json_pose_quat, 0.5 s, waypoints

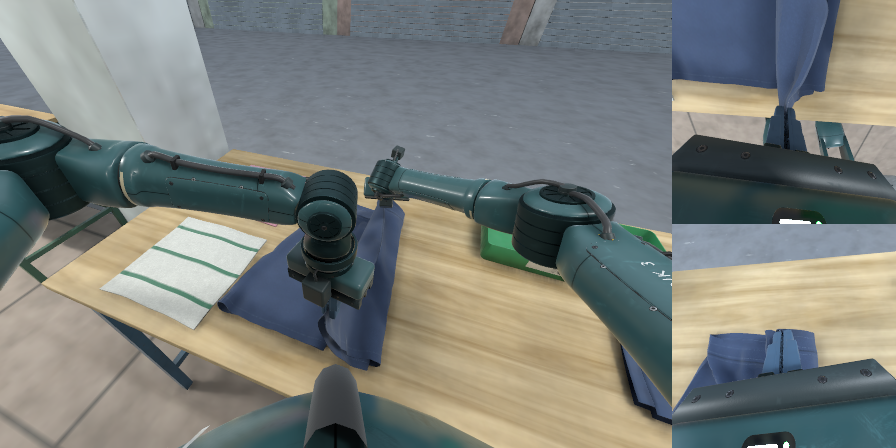R 729 -149 894, 67 -22 -71, -22 -97 9, 2. L 341 8 956, 0 0 -100, -48 -88 0, 3. Base. Head 0 42. Camera 113 0 1344, 74 0 -67, 0 -100 0
{"right": {"position": [0.729, -0.149, 0.894], "rotation": [0.082, 0.922, -0.087, 0.369], "gripper": 0.002}, "left": {"position": [0.341, 0.008, 0.956], "rotation": [0.001, 0.968, -0.249, -0.001], "gripper": 0.003}, "base": [0.000, 0.000, 0.000], "head": [-0.001, 0.734]}

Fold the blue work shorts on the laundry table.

{"right": {"rotation": [0.082, 0.921, -0.088, 0.370], "gripper": 0.003}, "left": {"gripper": 0.005}, "base": [0.031, 0.082, -0.031]}
